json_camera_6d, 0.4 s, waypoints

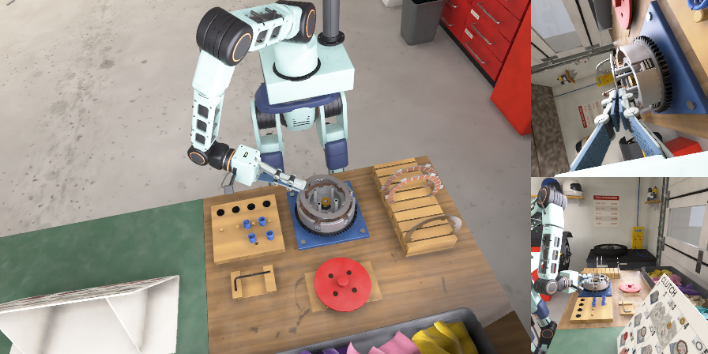R 86 21 993, 93 35 -16, -7 56 83, 1. Base. Camera 903, -13 -62 -77
{"arm": {"position": [0.086, 0.021, 0.993], "rotation": [-0.374, 0.754, -0.541, -0.067, 0.559, 0.826], "gripper": 0.001}, "base": [0.000, 0.000, 0.000]}

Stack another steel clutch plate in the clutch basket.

{"arm": {"position": [0.087, 0.025, 0.998], "rotation": [-0.373, 0.754, -0.540, -0.065, 0.560, 0.826], "gripper": 0.000}, "base": [0.000, 0.000, 0.000]}
